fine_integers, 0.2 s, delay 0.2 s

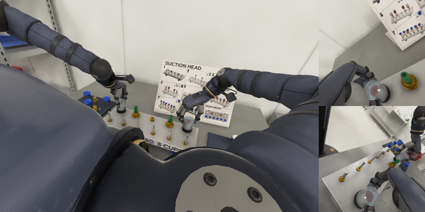R 519 -196 109, 0 -1 -100, -34 94 -1, 35, tips 14 20 124, 23 70 125, 6 71 125, -10 43 56, -22 42 51. L 527 133 108, 0 1 -100, -99 -11 0, 35, tips 15 -19 124, 24 -70 126, 6 -70 125, -10 -43 56, -22 -42 51. Base. Camera 20 -189 489, 81 21 -55, 30 -95 8
51881,-19608,10886,5439,-30886,156,3536,1431,2015,12440,2312,7030,12496,595,7072,12498,-1046,4260,5589,-2194,4163,5102,52746,13349,10759,-23366,20919,76,3535,1518,-1925,12447,2378,-6967,12568,628,-6953,12548,-1034,-4293,5573,-2197,-4157,5091,0,0,0

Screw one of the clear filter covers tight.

51838,-19557,10767,-5543,-30937,-31,2046,1619,4079,11991,2278,6183,12293,541,6083,12199,-1067,4286,5553,-2124,4078,5192,52541,13292,10758,-14974,27649,67,2064,1696,-3855,12046,2280,-5775,12320,610,-5869,12183,-1057,-4324,5560,-2154,-4155,5083,3,0,-4
